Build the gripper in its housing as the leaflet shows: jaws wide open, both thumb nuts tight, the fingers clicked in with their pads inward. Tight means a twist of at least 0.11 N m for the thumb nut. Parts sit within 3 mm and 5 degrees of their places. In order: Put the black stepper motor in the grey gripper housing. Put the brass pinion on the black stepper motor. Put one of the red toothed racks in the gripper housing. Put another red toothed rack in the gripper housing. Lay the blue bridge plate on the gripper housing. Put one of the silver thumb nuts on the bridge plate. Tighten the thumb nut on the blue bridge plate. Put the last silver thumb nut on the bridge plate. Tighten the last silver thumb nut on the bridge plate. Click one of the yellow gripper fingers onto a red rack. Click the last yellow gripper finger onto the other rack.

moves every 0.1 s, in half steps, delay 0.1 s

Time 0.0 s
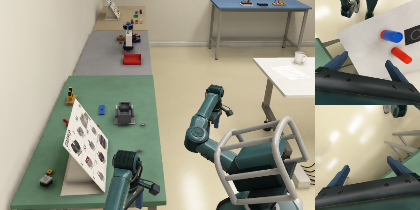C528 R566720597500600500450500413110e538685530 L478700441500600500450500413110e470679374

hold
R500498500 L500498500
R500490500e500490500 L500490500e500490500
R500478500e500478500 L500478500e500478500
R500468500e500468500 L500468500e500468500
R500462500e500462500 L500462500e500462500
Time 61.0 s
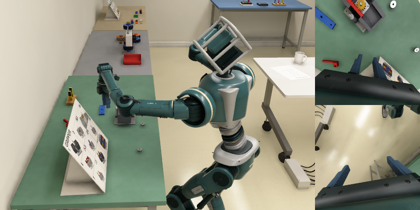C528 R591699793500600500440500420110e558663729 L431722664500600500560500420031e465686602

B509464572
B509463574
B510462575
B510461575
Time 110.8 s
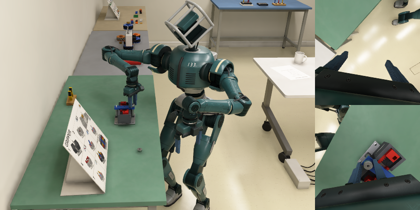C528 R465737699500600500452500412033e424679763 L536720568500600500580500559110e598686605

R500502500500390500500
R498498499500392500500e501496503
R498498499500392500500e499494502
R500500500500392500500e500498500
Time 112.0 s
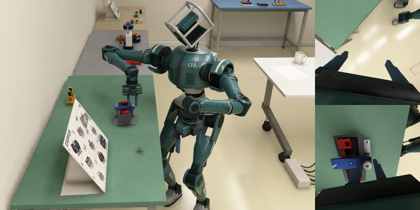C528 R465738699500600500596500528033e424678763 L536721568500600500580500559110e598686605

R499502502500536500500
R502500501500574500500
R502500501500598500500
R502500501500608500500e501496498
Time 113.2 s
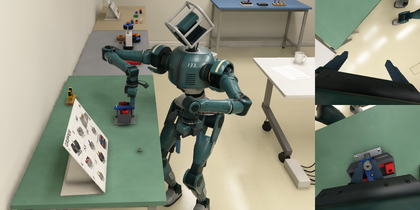C528 R465738699499600500487500401024e424679763 L536721568500600500580500559110e598685605

R499502504500610500500
R499500504500610500500e501494503
R499500504500608500500
R499500504500608500500
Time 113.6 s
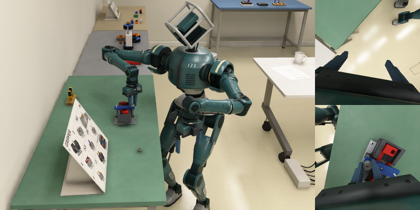C528 R465738699499600500418499442024e424679762 L536721568500600500580500559110e598685605

R499500504500610500500
R499500504501608498500
R500500504501610498500e499496502
R500500504503610499500 Le500500500
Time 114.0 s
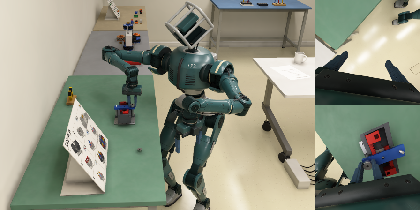C528 R464738699500600500402500521024e424679763 L536721568500600500580500559110e598685605

R500500504503610499500e500498500
R500498504501608498500e501500503
R500498504500608500500e499496502 Le498500499
R500498504500608500500e500500500
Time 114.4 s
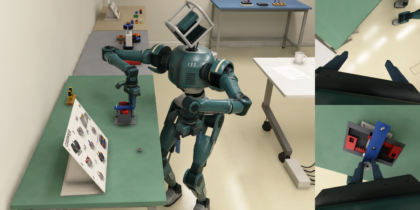C528 R464738699500600500449500586024e424679763 L536721568500600500580500559110e598685605

R500498504501610498500e501500503
R503498503501608498500e500498500 Le499502497
R503498503501604498500
R503500503501586498500
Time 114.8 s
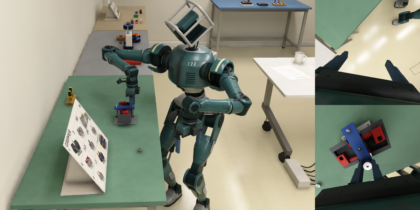C528 R464738699500600500528500596024e424679763 L536721568500600500580500559110e598685605

R503500503500560500500
R503500503500532500500
hold
hold
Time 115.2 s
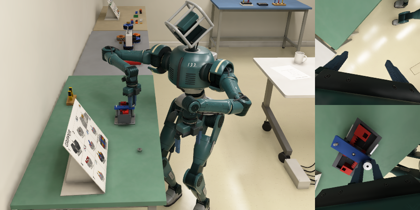C528 R464738699500600500562500578024e424679763 L536721568500600500580500559110e598686605

R500500500500500500500
hold
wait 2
R502500501500476500515
R502500501500450500509
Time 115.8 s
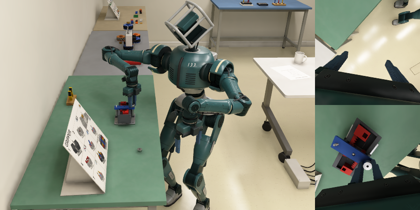C528 R464738699500600500561500579024e424679763 L536721568500600500580500559110e598686605

R502500501500422500500
R501498498500402500500
R501498498500394500500e499498497
R500500500500392500500e499494497 Le503494499
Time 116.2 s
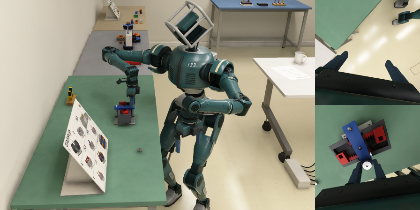C528 R465738699500600500503500600033e424680763 L536721568500600500580500559110e598686605

R500500500500390500500e501496498
R500498500500392500500e501500498
R498498499500392500500e500498500 Le498504499
R497502501500390500500
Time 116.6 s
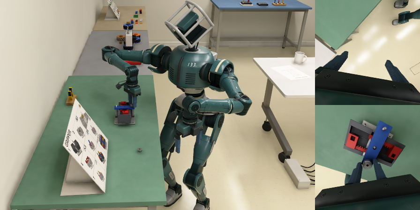C528 R465737699500600500429500570033e424679763 L536721568500600500580500559110e598685605

R500500500500392500500
R500498500500392500500
R500502500500390500500e501496498
R500502500500390500500
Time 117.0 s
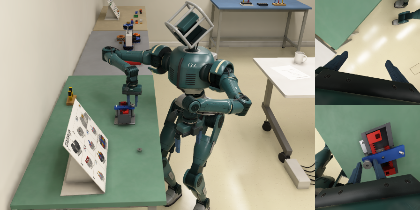C528 R464738699500600500400500496033e424680763 L536721568500600500580500559110e598685605

R500500500500390500500
R500500500500392500500
R499500502500392500500
R499500502500394500500e502496501
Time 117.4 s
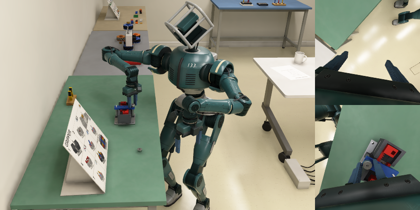C528 R464738699499600500435500424033e424680763 L536721568500600500580500559110e598685605

R500500500500390500500e499494502
R500500500500390500500e500496500
R500502500500392500500
R502504501500392500500
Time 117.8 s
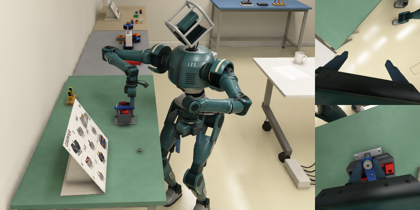C528 R464738699499600500512500401033e424679763 L536721568500600500580500559110e598685605

R502502501500392500500
R502500501500390500500
R500500500500390500500e500494500 Le500502500
R498500499500390500500
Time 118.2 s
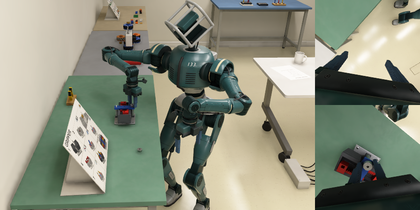C528 R465738700500600499581500441033e424680763 L536721568500600500580500559110e598685605

R498498499500392500500
R499498502502396501500
R500498500502414501500
R500498500500442500477
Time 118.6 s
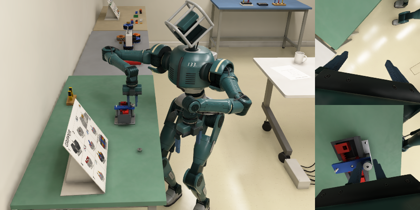C528 R465738700500600500599500516033e424680763 L536721568500600500580500559110e598685605

R500500500500490500500
R500500500500536500500
R500502500500574500500e500494500 Le500502500
R500502500500598500500e500494500
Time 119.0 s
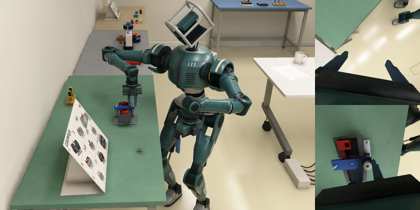C528 R465738700500600500599500513024e424680763 L536721568500600500580500559110e598685605

R500502500500610500500e500498500
R500502500500610500500
R498502499500608500500
R498502499500608500500
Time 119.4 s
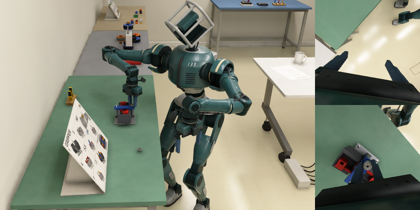C528 R465738699500600500577500437024e424679763 L536721568500600500580500559110e598685605

R496502500500608500500
R496500500500608500500e501496503
R496500500500608500500e501494503
R495500502500610500500e501496503
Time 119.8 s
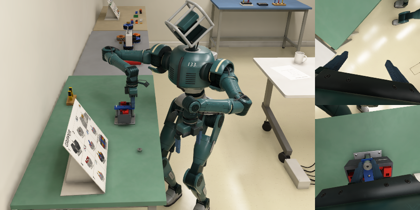C528 R465738699500600500507500400024e424680763 L536721568500600500580500559110e598685605

R495500502500610500500e501500503
R495502502501610503500e500498500 Le498500499
R497502503502608501500
R496502505502608501500
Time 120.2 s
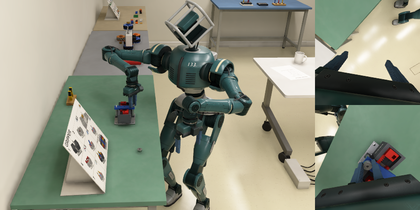C528 R465738699500600499431500427024e424679763 L536721568500600500580500559110e598685605

R496502505502608501500
R498502506502610501500
R498502506502610501500e500496500
R498502506502608501500e500494500
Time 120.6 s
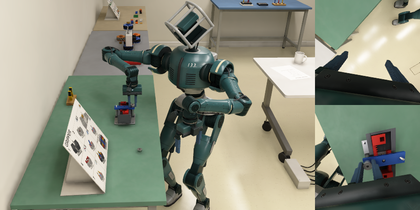C528 R464738699500600499400500501024e424680763 L536721568500600500580500559110e598685605

R500502506503608499500e500500500
R500502504503608499500e498502499 Le498504499
R500502504501610498500e502498501
R501502503501610498500
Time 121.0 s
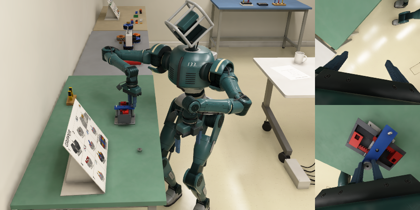C528 R464738699500600500432500574024e424679763 L536721568500600500580500559110e598685605

R503502503501610498500
R503502503501606498500
R503502503501606498500
R503502503501604498500e502496501
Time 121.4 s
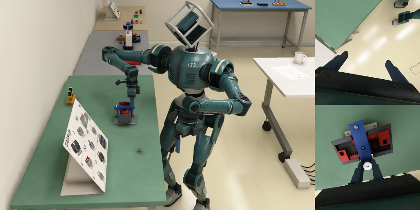C528 R464738699500600500508500600024e424680763 L536721568500600500580500559110e598686605

R504502501501586498500
R504502501501562498500
R504502500501534498500
hold
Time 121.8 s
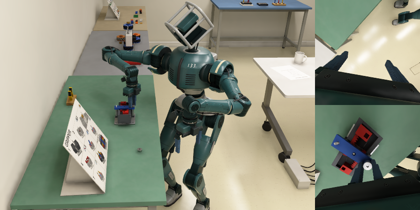C528 R464738699500600500561500579024e424680763 L536721568500600500580500559110e598686605

hold
R500500500500500500500
hold
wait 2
R503500499500476500515
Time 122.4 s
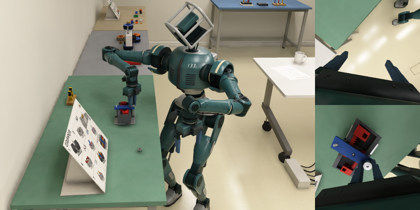C528 R464738699500600500563500578024e424680763 L536721568500600500580500559110e598686605

R504500500500450500509
R502500501501424498500
R499500502500404500500
R499502502500398500500
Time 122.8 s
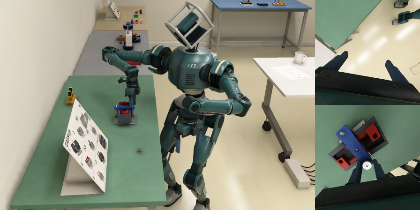C528 R465738699501600500524500597033e424680763 L536721568500600500580500559110e598686605

R500502500500396500500e500496500
R500500500500394500500e500494500
R500500500500394500500e500496500
R500502500500394500500
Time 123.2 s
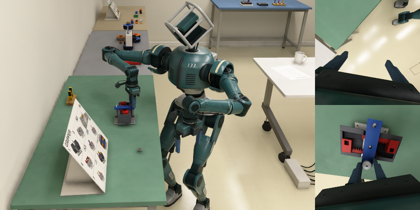C528 R465738700500600500447500585033e424680763 L536721568500600500580500559110e598686605

R498500499500394500500
R498500499500394500500
R500500500500396500500
R500500500500396500500e499494502
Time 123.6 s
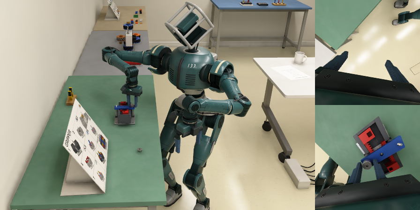C528 R464738699500600501402500521033e424680763 L536721568500600500580500559110e598686605

R500500500500394500500
R500500500500392500500
R500500500500394500500
R500500500500396500500
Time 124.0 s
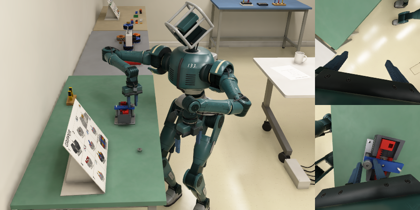C528 R464738699499600500417500445033e424680763 L536721568500600500580500559110e598686605

R500500500500394500500e499498502
R500500500500394500500e499496502
R500500500500394500500e502496501
R500500500500394500500e500500500
